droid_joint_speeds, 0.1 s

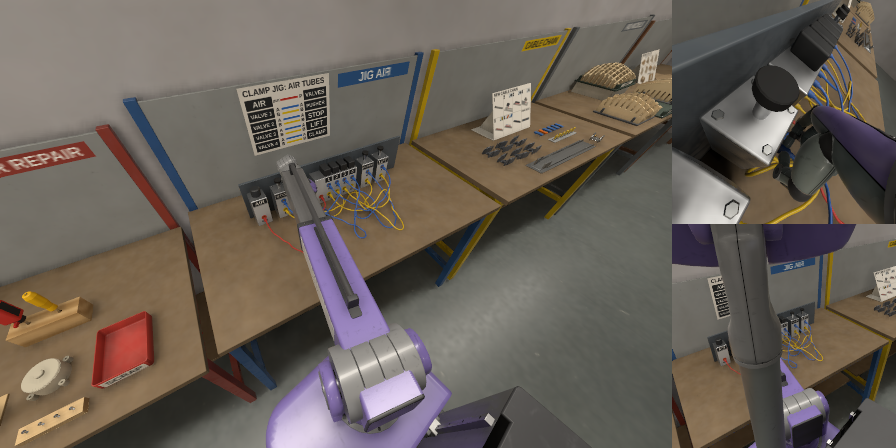R joints 21 86 264 -24 -79 84, 760 -338 93, 11 20 -97, -16 -96 -21, 0, tips 17 38 104, 19 59 105, 7 33 70, -8 29 64, -17 31 56. Torso joints 708. Base. Camera 14 118 838, 52 -45 -73, -66 -75 0

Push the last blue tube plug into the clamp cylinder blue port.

[-0.03, 0.01, 0.044, -0.04, -0.26, 0.12, 0.99, 0.000, 0.000, 0.000, 0.000, 0.000, 0.000, 0.000, 0.000, 0.000, 0.000, 0.000, 0.000, 0.000, 0.000, 0.000, 0.000, 0.000, 0.000, 0.00]
